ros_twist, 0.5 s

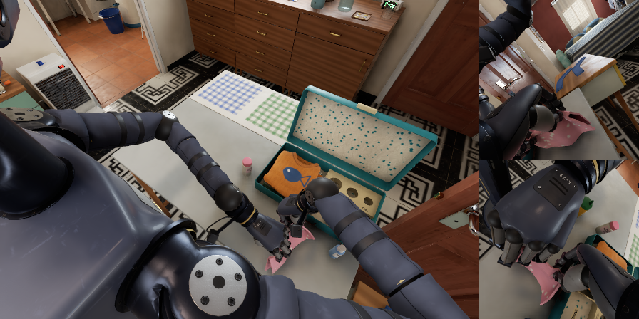R 359 -272 97, -1 -42 -91, 3 91 -42, 0, tips 15 44 122, 22 58 126, 3 58 126, -13 50 121, -28 53 110. L 251 -266 106, -2 -42 -91, 3 91 -42, 0, tips 12 -46 121, 22 -56 126, 2 -57 125, -13 -50 122, -27 -52 110. Base. Camera 87 -258 765, 47 33 -82, 57 -82 -1

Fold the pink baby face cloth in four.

right_twist: {linear: {x: 0.000, y: 0.031, z: -0.042}, angular: {x: 0.00, y: 0.00, z: 0.00}}
right_gripper: {position: 0.000}
right_thumb: {thumb_x: 0.000, thumb_y: 0.000, thumb_z: 0.000}
right_index: {index_x: 0.000, index_y: 0.000, index_z: 0.000}
right_middle: {middle_x: 0.000, middle_y: 0.000, middle_z: 0.000}
right_ring: {ring_x: 0.000, ring_y: 0.000, ring_z: 0.000}
right_little: {little_x: 0.000, little_y: 0.000, little_z: 0.000}
left_twist: {linear: {x: 0.000, y: 0.028, z: -0.041}, angular: {x: 0.00, y: 0.00, z: 0.00}}
left_gripper: {position: 0.000}
left_thumb: {thumb_x: 0.000, thumb_y: 0.000, thumb_z: 0.000}
left_index: {index_x: 0.000, index_y: 0.000, index_z: 0.000}
left_middle: {middle_x: 0.000, middle_y: 0.000, middle_z: 0.000}
left_ring: {ring_x: 0.000, ring_y: 0.000, ring_z: 0.000}
left_little: {little_x: 0.000, little_y: 0.000, little_z: 0.000}
cmd_vel: {linear: {x: 0.000, y: 0.000}, angular: {z: 0.000}}
